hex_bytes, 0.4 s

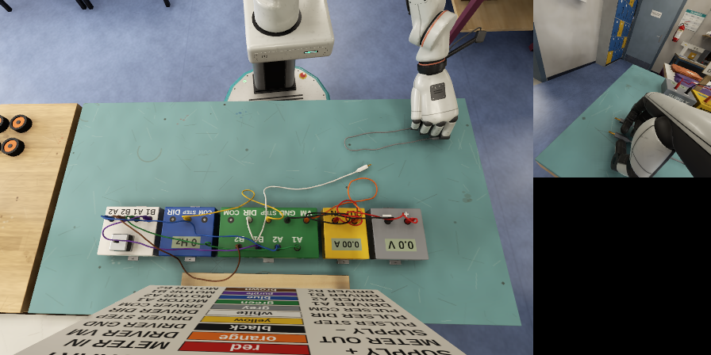R 478 770 422, 29 96 1, 6 -1 -100, 5, tips 24 47 154, 25 86 156, 9 62 106, -14 57 94, -30 55 84. Base. Camera 774, -4 95 32, 100 5 0

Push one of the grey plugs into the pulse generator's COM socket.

804750811800800800F72800800800800800800800800800800800800800800800800800800
